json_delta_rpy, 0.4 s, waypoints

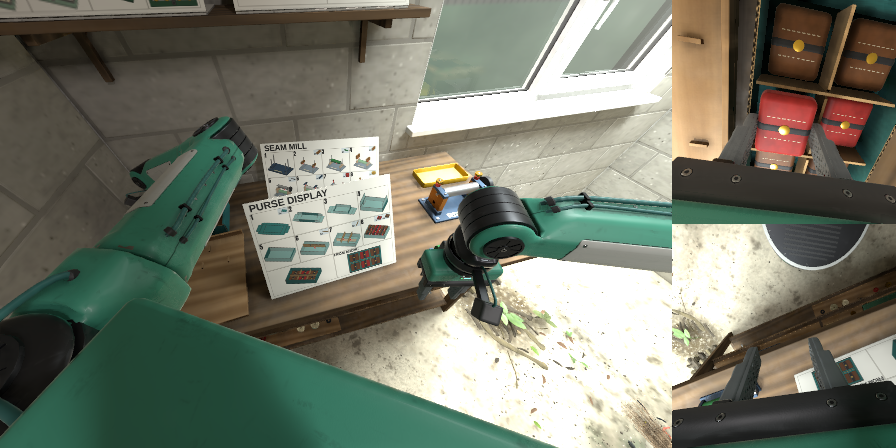R 371 -112 1103, 0 0 -100, -32 95 0, 52. L 485 698 921, 0 0 -100, 83 55 0, 55. Base. Head 17 49. Camera 131 24 1525, 63 19 -75, 29 -96 0

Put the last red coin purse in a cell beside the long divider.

{"right": {"position": {"x": 0.1, "y": 0.1, "z": 0.0}, "rotation": {"roll": 0.1, "pitch": 0.0, "yaw": 0.0}}, "left": {"position": {"x": 0.3, "y": 1.5, "z": 2.1}, "grip": 0.62}, "base": {"forward": 0.0, "left": -0.1, "turn_left": 0.0}, "head": {"pan": 0.1, "tilt": 0.0}}
